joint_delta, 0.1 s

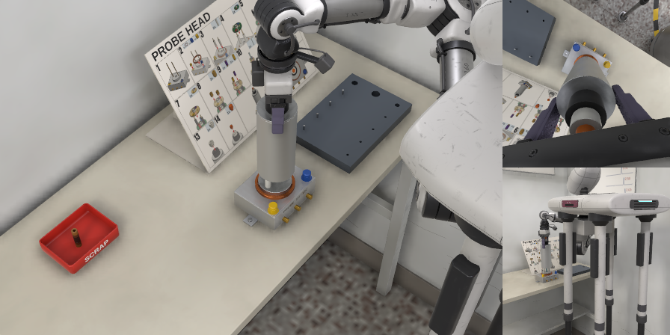R joints 57 102 -66 124 -67 103 -156, 599 43 262, 0 0 -100, -73 68 -1, 77. Torso joints 687. Base. Camera -97 766 1258, 48 -45 -76, -70 -72 -1

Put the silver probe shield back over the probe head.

R500497495503496498501494
